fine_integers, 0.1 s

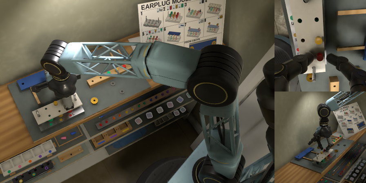R 668 207 88, 6 -2 -100, 92 -40 7, 26, tips 0 -26 176, 30 123 159, 0 23 178, -30 125 157. Camera 187 508 1108, 25 -44 -86, -74 -66 12
66773,20658,8780,25813,16945,608,2574,0,-2595,17556,3034,12260,15893,0,2310,17819,-3034,12455,15718

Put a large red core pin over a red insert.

66754,20575,9664,25810,16943,614,2512,0,-2489,17562,3034,12484,15678,0,2252,17814,-3034,12454,15737
